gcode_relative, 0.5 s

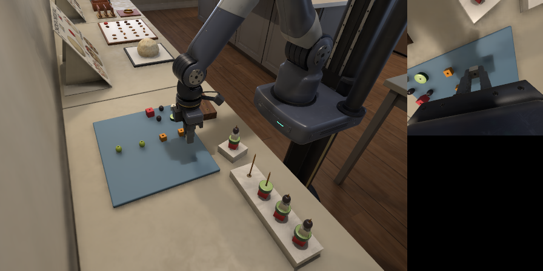R 484 23 71, 0 0 -100, 8 100 0, 20. Base. Camera 714 554 590, -35 -66 -66, -90 43 5

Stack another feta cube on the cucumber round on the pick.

G91 G1 X-30.8 Y69.1 Z35.7 A0.2 B-0.3 C12.4 S16.0
